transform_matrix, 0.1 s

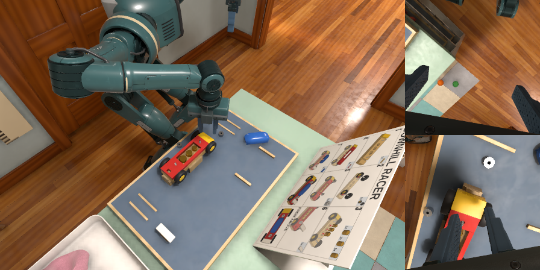R 337 -390 123, 0 -1 -100, 100 7 0, 31. L 352 -15 272, 0 0 -100, 0 100 0, 110. Base. Camera 420 -870 758, -12 58 -81, 98 20 0
right matrix: -0.066 0.998 -0.003 0.337 0.998 0.066 -0.006 -0.390 -0.005 -0.003 -1.000 0.123; gripper: 0.031
left matrix: -1.000 0.000 0.001 0.352 0.000 1.000 0.001 -0.015 -0.001 0.001 -1.000 0.272; gripper: 0.110
base: 0.000 0.000 0.000

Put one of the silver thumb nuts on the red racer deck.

right matrix: -0.313 0.950 0.006 0.356 0.950 0.313 -0.001 -0.361 -0.003 0.005 -1.000 0.119
left matrix: -1.000 0.000 0.000 0.352 0.000 1.000 0.000 -0.015 0.000 0.000 -1.000 0.272
